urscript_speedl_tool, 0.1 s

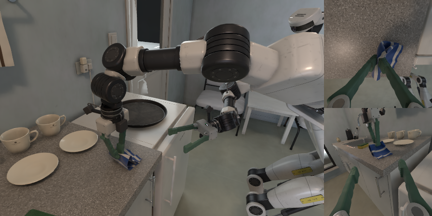R 85 452 622, -89 10 -44, -44 0 90, 110. L -137 439 513, 2 100 8, 53 -7 85, 3. Camera 1412, 2 45 89, 100 -4 0

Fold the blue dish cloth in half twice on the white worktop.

speedl(in_tool([0.000, -0.001, 0.001, 0.00, 0.00, 0.00]), a=5) # right
rq_move(29) # right
speedl(in_tool([-0.002, -0.071, 0.069, -0.33, 0.08, 0.00]), a=5) # left
rq_move(254) # left
